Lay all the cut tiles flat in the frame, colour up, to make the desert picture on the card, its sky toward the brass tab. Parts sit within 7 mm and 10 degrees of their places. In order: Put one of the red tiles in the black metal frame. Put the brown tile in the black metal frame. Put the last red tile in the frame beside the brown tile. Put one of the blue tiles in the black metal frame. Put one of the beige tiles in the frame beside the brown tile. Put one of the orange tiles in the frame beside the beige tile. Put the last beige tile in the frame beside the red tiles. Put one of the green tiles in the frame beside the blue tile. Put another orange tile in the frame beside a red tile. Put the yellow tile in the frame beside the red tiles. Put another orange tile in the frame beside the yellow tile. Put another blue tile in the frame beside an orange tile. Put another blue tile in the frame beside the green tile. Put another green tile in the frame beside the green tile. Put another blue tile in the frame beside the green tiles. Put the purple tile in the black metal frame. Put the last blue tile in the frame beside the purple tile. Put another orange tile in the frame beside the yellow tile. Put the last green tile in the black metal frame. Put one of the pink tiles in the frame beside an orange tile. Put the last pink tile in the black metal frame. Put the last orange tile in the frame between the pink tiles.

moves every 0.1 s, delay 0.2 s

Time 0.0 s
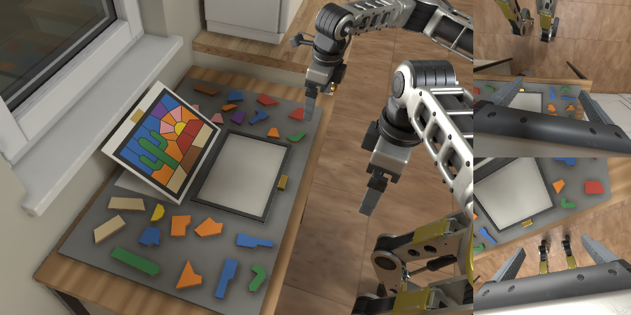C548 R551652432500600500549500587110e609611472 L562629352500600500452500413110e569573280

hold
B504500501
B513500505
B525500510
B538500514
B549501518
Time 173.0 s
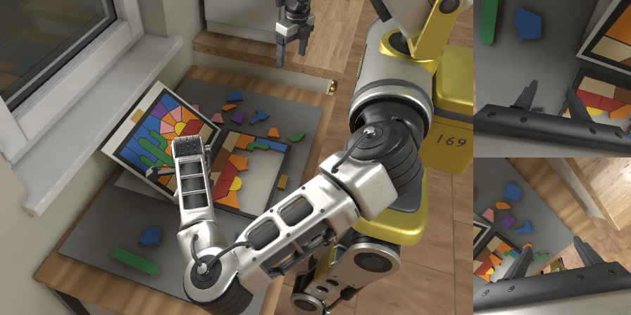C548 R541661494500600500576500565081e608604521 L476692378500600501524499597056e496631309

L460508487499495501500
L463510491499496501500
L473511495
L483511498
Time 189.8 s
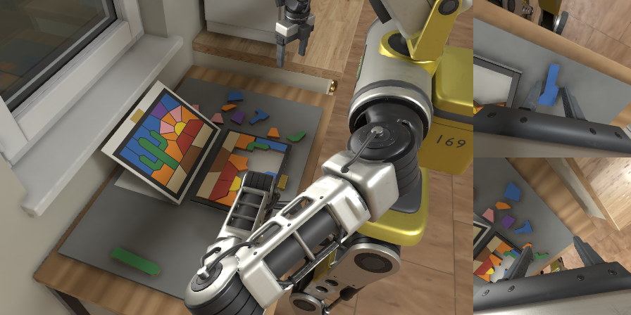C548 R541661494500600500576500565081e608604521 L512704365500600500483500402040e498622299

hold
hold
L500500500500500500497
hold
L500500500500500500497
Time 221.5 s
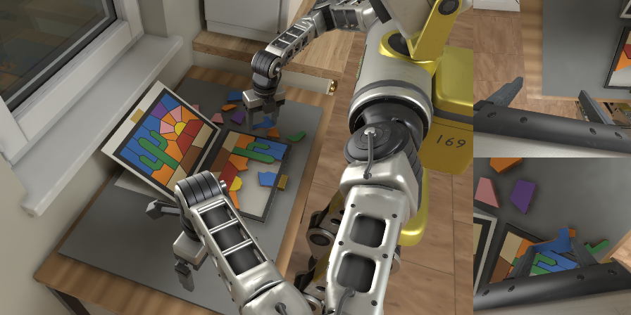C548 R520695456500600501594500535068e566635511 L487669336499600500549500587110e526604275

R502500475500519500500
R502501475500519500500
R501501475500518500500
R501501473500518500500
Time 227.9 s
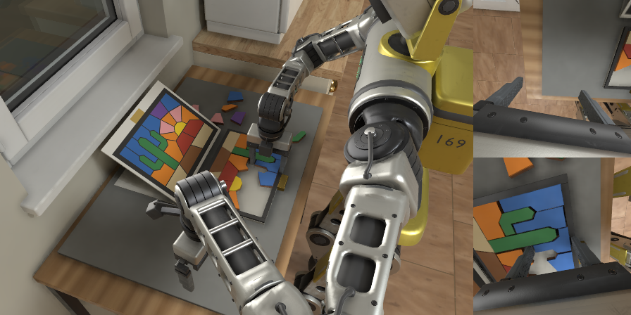C548 R523702424500600501595500467074e553652489 L487669336499600500549500587110e526604275

R495484508
R492484518
R488489529500499500500
R485494536500499499497
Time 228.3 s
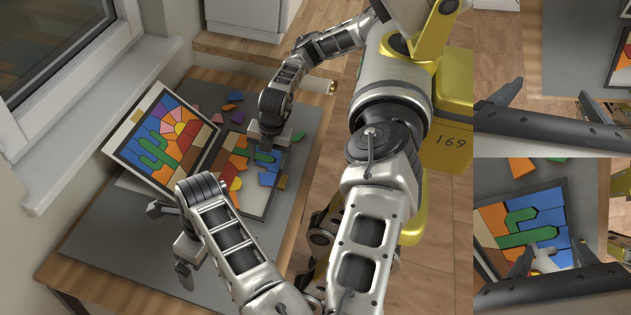C548 R522697425499600500595501467074e553651490 L487669336499600500549500587110e526604275

R482497541500499499500
R481499542500499500497
R482501541
R483502541500499500497
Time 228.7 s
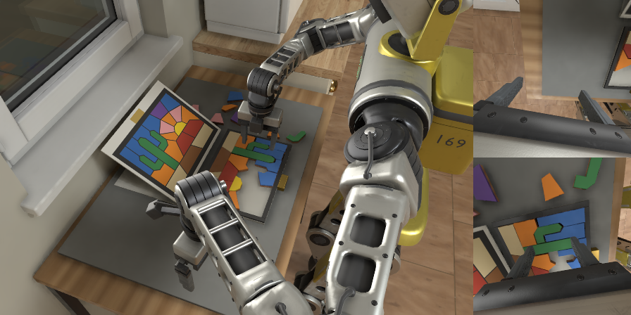C548 R516694440500600500595500469071e556644499 L487669336499600500549500587110e526604275

R483503541
R482504540500499501497
R483506537
R485507532501499500497
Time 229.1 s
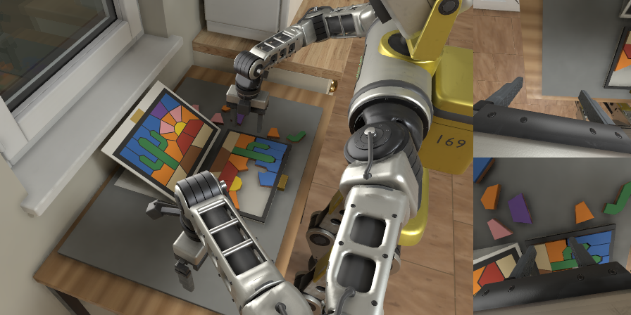C548 R509695455500600499595500470065e561639506 L487669336499600500549500587110e526604275

R489507524
R494507516500500500497
R497507509
R499506504500500500497
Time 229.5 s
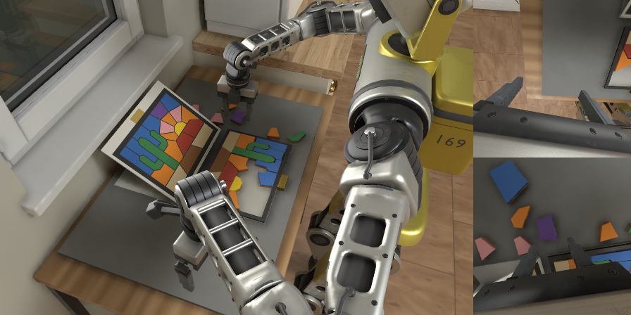C548 R501698471500600500596500471059e563636509 L487669336499600500549500587110e526604275

R500504501
hold
hold
hold
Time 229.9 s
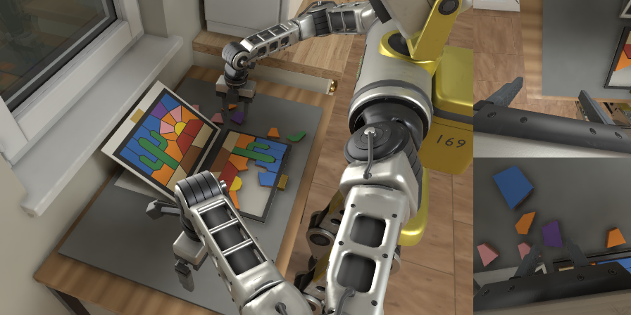C548 R501700474500600500596500471053e563637509 L487669336499600500549500587110e526604275

hold
R500500500500500500503
hold
R500500500500500500497
hold
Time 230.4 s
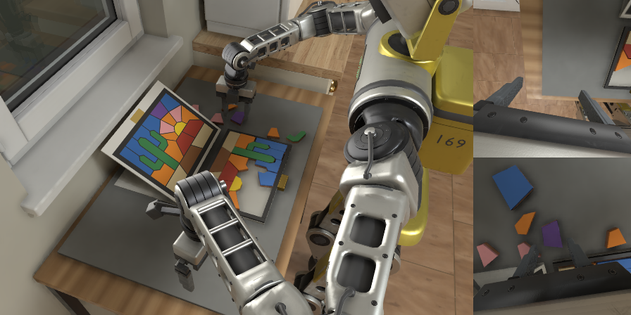C548 R501700474500600500596500471056e563637509 L487669336499600500549500587110e526604275

hold
R500502499
R500505499
R500506500
R500506500500500500503
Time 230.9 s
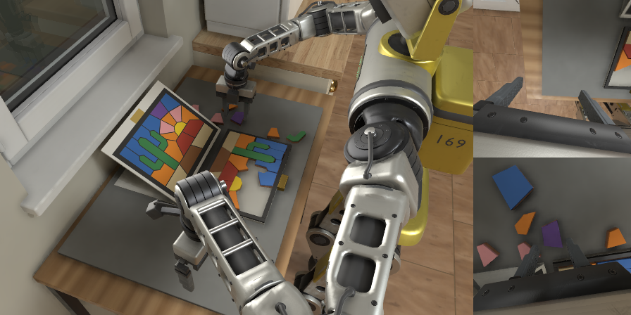C548 R501700474500600500596500471053e563637509 L487669336499600500549500587110e526604275

R500505500
R501504500500500500496
R500504500500500500496
R500503500
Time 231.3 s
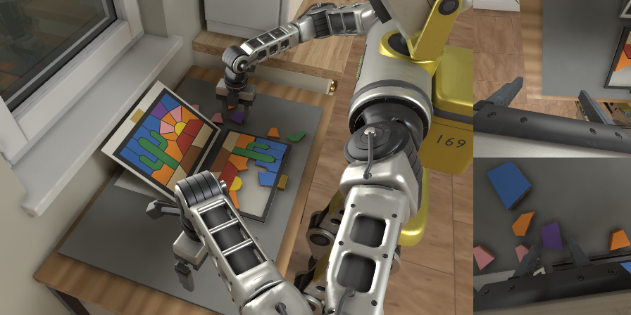C548 R501703473500600500596500471056e563638508 L487669336499600500549500587110e526604275

hold
R500501500
hold
R500500500500500500496
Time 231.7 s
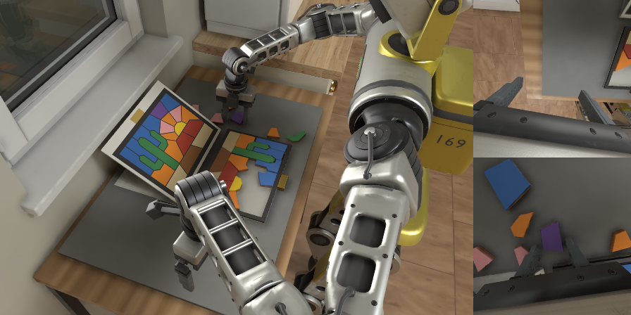C548 R501704473500600500596500471052e563638508 L487669336499600500549500587110e526604275

hold
R500500500500500500496
hold
R500500500500500500496
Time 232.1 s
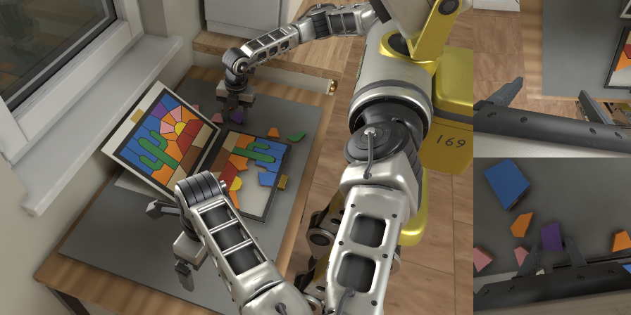C548 R501704473500600500596500471044e563638508 L487669336499600500549500587110e526604275

hold
R500500500500500500496
hold
R500500500500500500496
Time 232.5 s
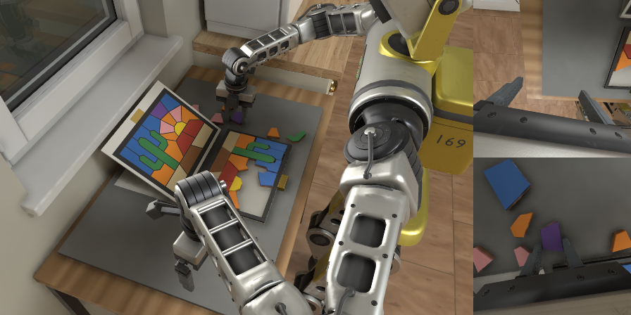C548 R501704473500600500596500471037e563638508 L487669336499600500549500587110e526604275

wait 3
R500494500
R501487498
R505482490
R509481479
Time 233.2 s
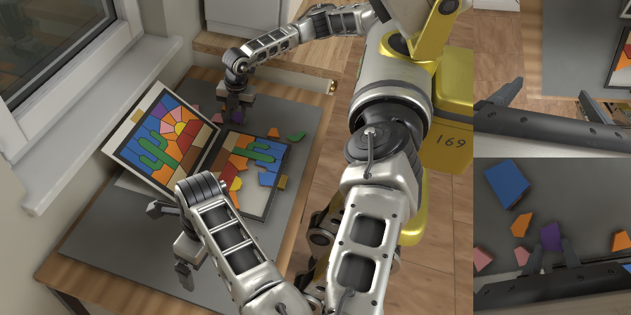C548 R501703473500600500596500471037e563638508 L487669336499600500549500587110e526604275

R511484467
R512489459
R512493456e488512485
R512495456500501500500
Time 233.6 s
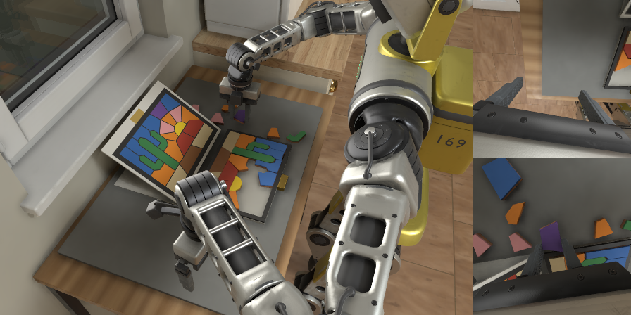C548 R504696465500600500596500471037e562637508 L488669336499600500549500587110e526604275

R511497455
R510498454
R510498454
R509498455500501500500
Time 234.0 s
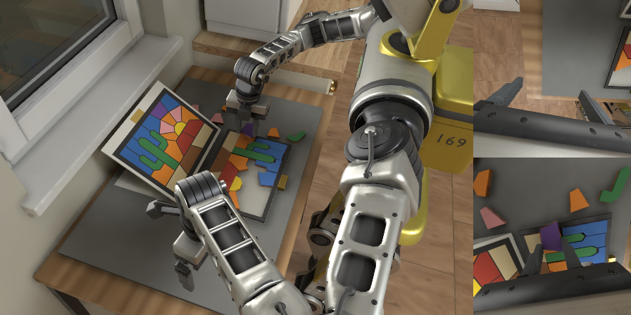C548 R509693446500600500595500470037e556642501 L487669336499600500549500587110e526603275

R508500455
R507502454
R506503453499501500500e478504468
R506503454
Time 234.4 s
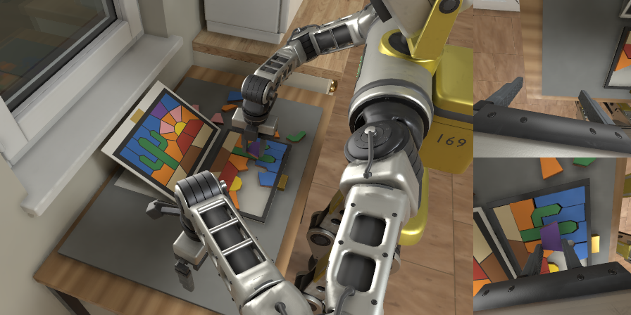C548 R513693427500600500595500469037e548647489 L488669336499600500549500587110e526603275

R505504457
R505505461
R503506470500500500500
R502506479
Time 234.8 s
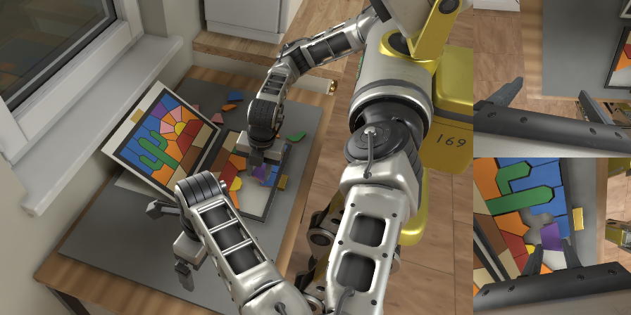C548 R516694409500600500595500468037e540650474 L487669336499600500549500587110e526603275

R501506488
R500506495
R499504499
hold
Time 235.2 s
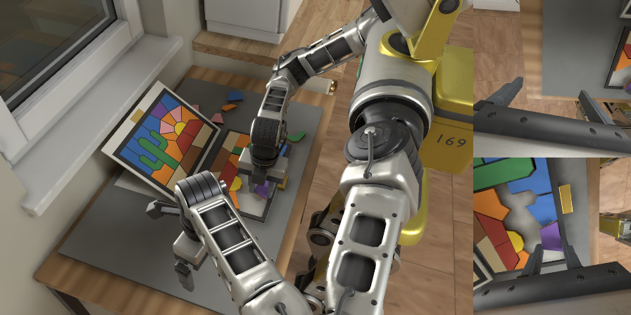C548 R517697397500600500595500468037e538651466 L487669336499600500549500587110e526603275

hold
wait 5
R499502500
R499504499
R500505499
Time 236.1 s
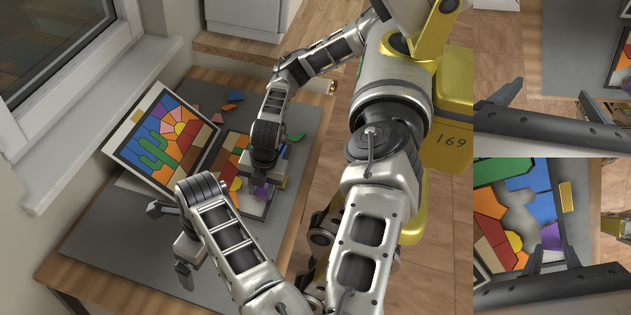C548 R517698397500600500595500468037e538652465 L487669336499600500549500587110e526603275

R500505499
R500505499
R500504499
R500503500
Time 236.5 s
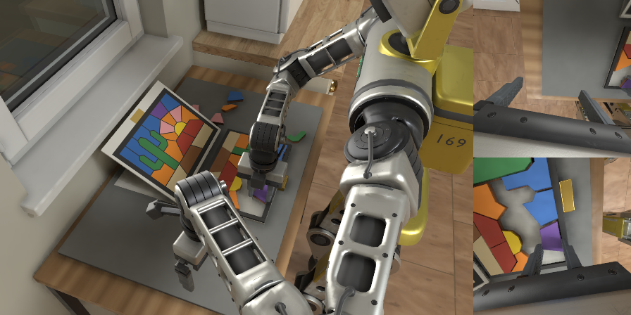C548 R517700396500600500595500468037e539652465 L487669336499600500549500587110e526603275

R500502500
R500502500
hold
R501501501
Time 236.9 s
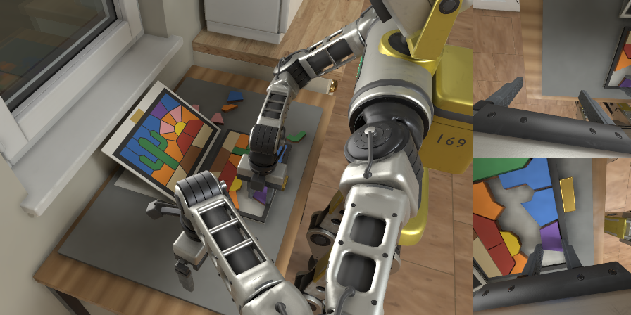C548 R517701396500600500595500468037e539652465 L487669336499600500549500587110e526603275

R502500501
R503500502
hold
hold
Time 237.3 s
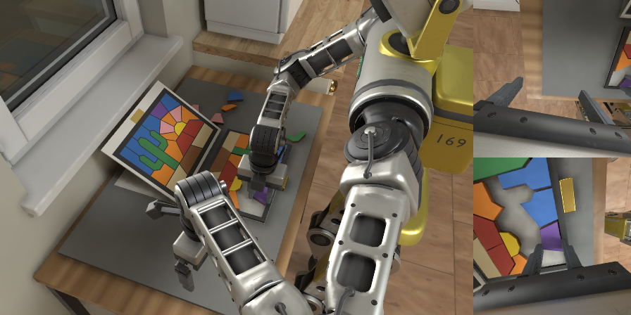C548 R517702396500600500595500468037e539653465 L487669336499600500549500587110e526603275

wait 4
R500501500
hold
R501501500
hold
hold
R501501500500500500514
R501501500500500500507
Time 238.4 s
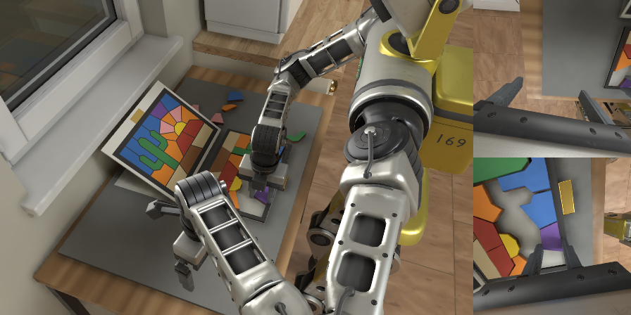C548 R518702397500600500595500468037e539653466 L487669336499600500549500587110e526603275

R500500500500500500496
hold
R500500500500500500497
hold
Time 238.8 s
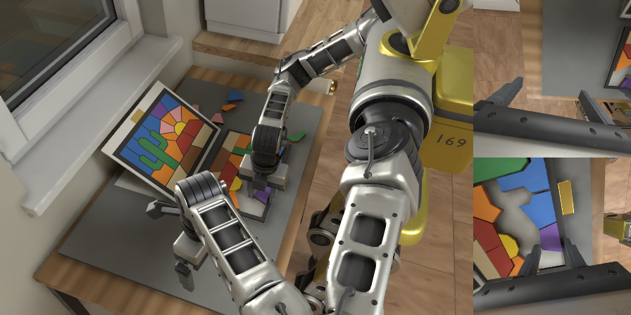C548 R518702397500600500595500468047e539653466 L487669336499600500549500587110e526603275

hold
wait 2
R500494500
R499488502
R499484512
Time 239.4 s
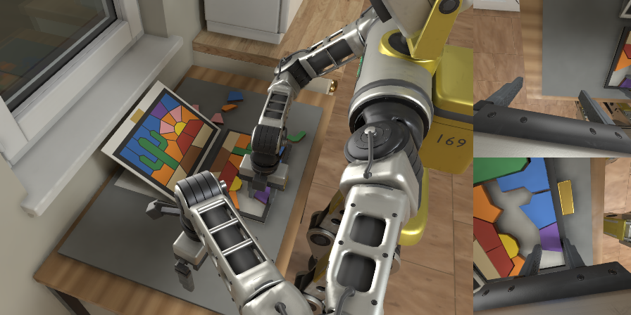C548 R518702397500600500595500468043e539653466 L487669336499600500549500587110e526603275

R500484524
R499486535
R498490542500499499503
R496494545500498499500
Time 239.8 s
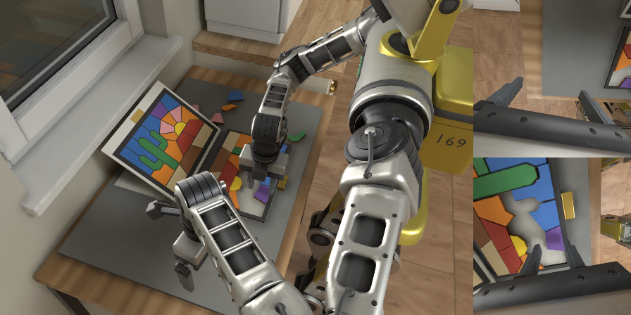C548 R518696402500600500595500468043e539651470 L487669336499600500549500587110e526603275

R496496545500497500506
R496496544501497500500
R496496544501498500503
R496498543500498500500
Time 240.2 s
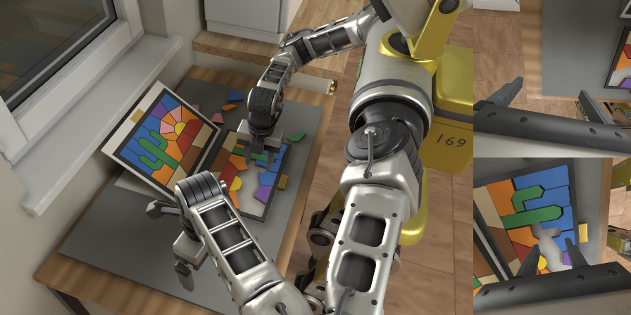C548 R516693420500600499596500471049e544646487 L487669336499600500549500587110e526603275

R496499544500498500500
R496500545500497499500
R495500545500497500505
R494501545500497500500
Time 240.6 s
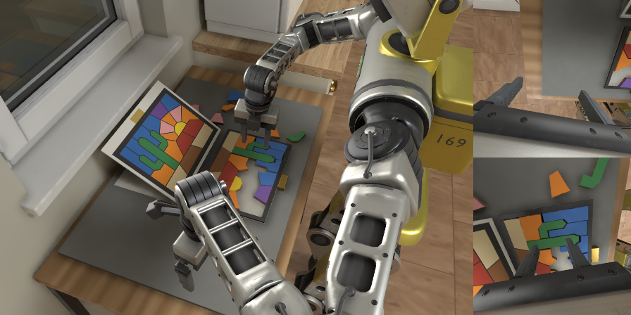C548 R514692439500600500597500474052e553640500 L487669336499600500549500587110e526603275

R493502546500498500503
R491503545500498500500
R490503543501498500503
R489504543501497500500
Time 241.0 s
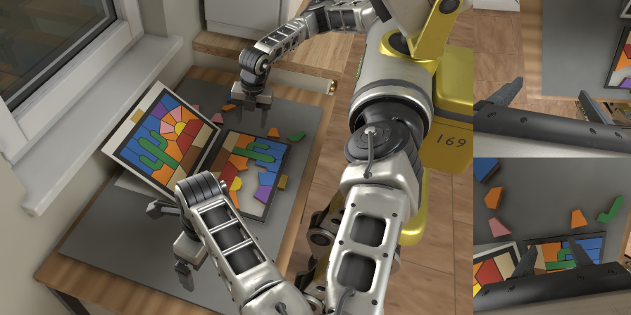C548 R511692459500600500598500478060e563634510 L487669336499600500549500587110e526603275

R489505543
R489506543500498500500
R490506543500498500500
R490508542
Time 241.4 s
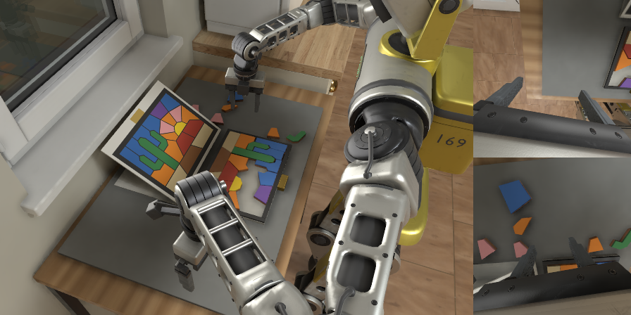C548 R507694478500600500598500482063e568630514 L487669336499600500549500587110e526603275

R491510538500499500505
R493509528
R495508518501500500497
R496507509
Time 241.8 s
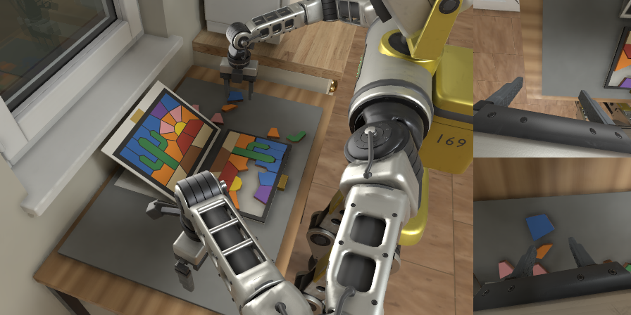C548 R502697495501600500599499484068e570628515 L487669336499600500549500587110e526603275

R498506504
R500504502
hold
R500500500
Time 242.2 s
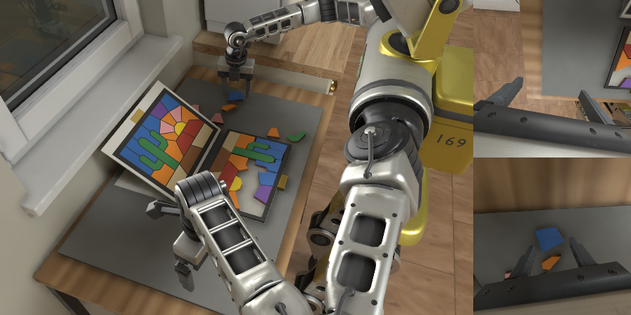C548 R500700501501600500599499484065e569629515 L487669336499600500549500587110e526603275

hold
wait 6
R500502500499499501500
R499504500
R499505500
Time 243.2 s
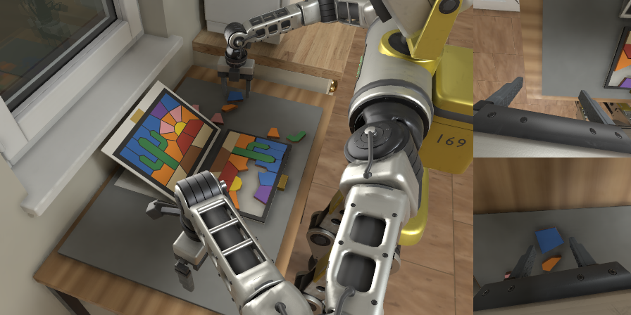C548 R500701501500600500599500484065e569629515 L487669336499600500549500587110e526603275

R500505500
R500505500
R500504500
R500503500
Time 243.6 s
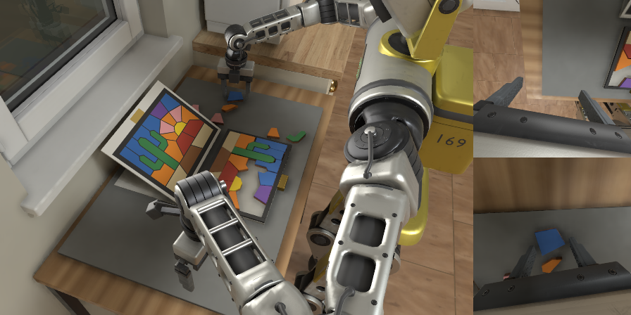C548 R500703501500600500599500485065e569630514 L487669336499600500549500587110e526603275

R500503500
hold
hold
hold
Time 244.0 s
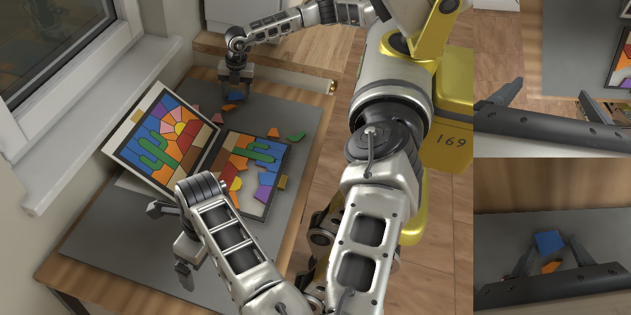C548 R500704501500600500599500485065e569630514 L487669336499600500549500587110e526603275

R500500500500500500496
hold
R500500500500500500496
hold
R500500500500500500496
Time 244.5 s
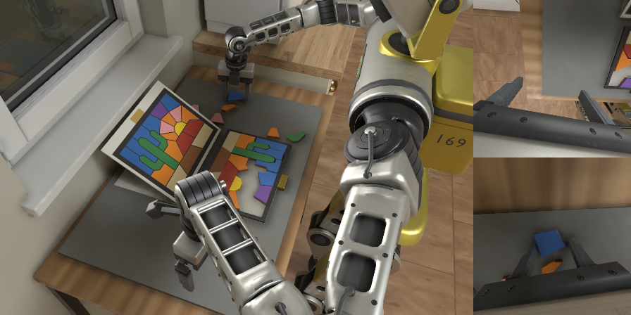C548 R500704501500600500599500485061e569630514 L487669336499600500549500587110e526603275

hold
R500500500500500500496
hold
R500500500500500500496
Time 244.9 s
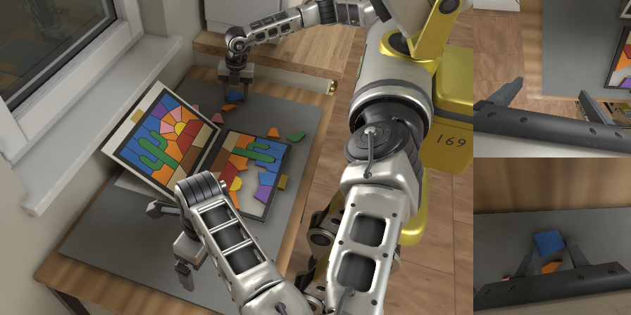C548 R500704501500600500599500485053e569630514 L487669336499600500549500587110e526603275

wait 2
R500493500
R500486497
R503481487
R508482475500501500500
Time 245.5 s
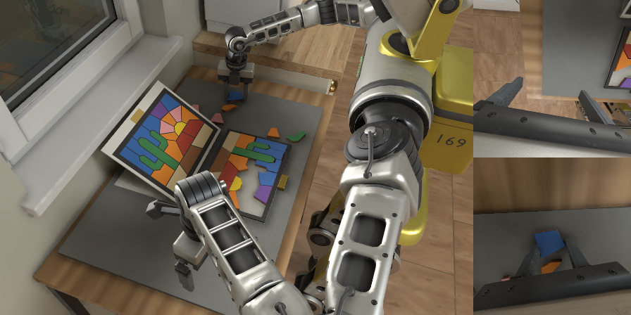C548 R500703501500600500599500485051e569630514 L487669336499600500549500587110e526603275

R510485464500503500500
R511490457500505500500
R511494454500506499500
R510495454500506499500
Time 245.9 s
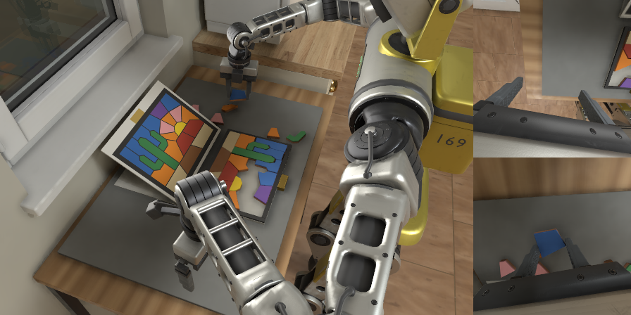C548 R503696491499600500598501483051e570628515 L488669336499600500549500587110e526603275

R508496453500507500500
R507497452499507500500
R507497452499507500500
R506498453500507500500
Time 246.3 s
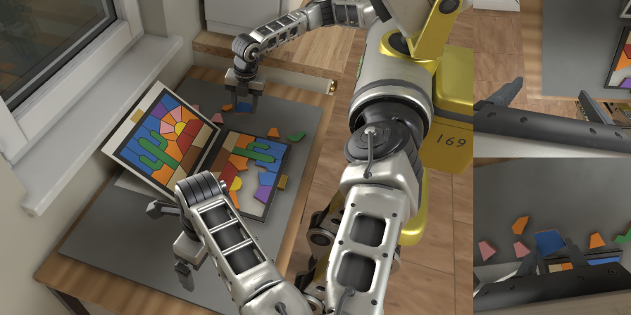C548 R507693471499600500596501473051e566632512 L487669336499600500549500587110e526603275

R505499452500508500500
R505500452500508500500
R505500451500507500500
R505500451499507500500
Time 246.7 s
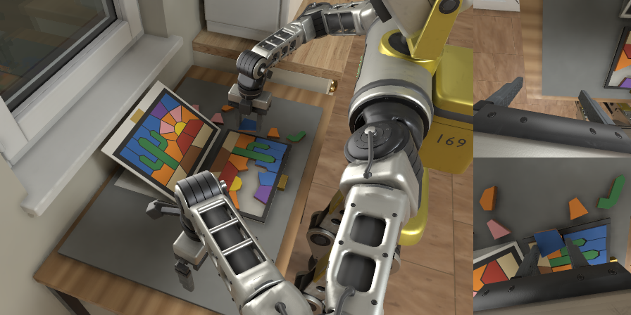C548 R510692451499600500593500463051e558637505 L487669336499600500549500587110e526603275

R504500452499507500500
R503501452500507500500
R502501452500507500500
R501501453500507500500
